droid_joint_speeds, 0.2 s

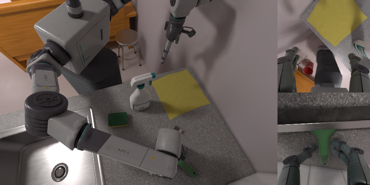R joints -49 146 41 60 -59 55 115, 799 -327 930, 36 -1 -93, 19 98 6, 39, tips 0 -29 146, 12 28 147, -12 27 147. L joints 139 27 -105 80 -60 97 -39, 560 77 1117, 0 0 -100, 0 -100 0, 126, tips 0 75 145, 12 -74 147, -12 -74 147. Torso joints 164. Camera 663 -423 1602, -23 41 -88, 88 47 -1

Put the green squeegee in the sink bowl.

[0.00, 0.00, 0.00, 0.00, 0.00, 0.00, 0.00, 0.76, 0.000, 0.016, 0.000, 0.000, -0.019, 0.000, 0.000, -0.016, 0.000, 0.00, 0.00, 0.00, 0.00, 0.00, 0.00, 0.00, 0.00, 0.000, 0.000, 0.000, 0.000, 0.000, 0.000, 0.000, 0.000, 0.000, 0.000]
